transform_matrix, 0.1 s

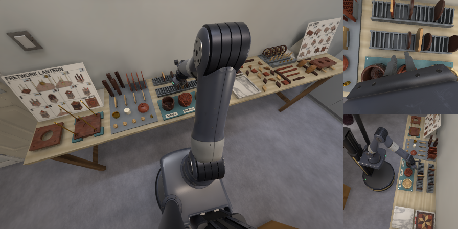R 596 -18 931, 47 6 -88, 43 -89 17, 24. Base. Head -12 57. Camera 9 139 1486, 53 -11 -84, -20 -98 0
matrix: 0.770 0.427 0.475 0.596 0.457 -0.888 0.057 -0.018 0.446 0.173 -0.878 0.931; gripper: 0.024
base: 0.000 0.000 0.000
head: -0.202 1.001

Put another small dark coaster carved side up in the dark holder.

matrix: 0.838 0.302 0.455 0.616 0.314 -0.948 0.053 -0.031 0.447 0.099 -0.889 0.930
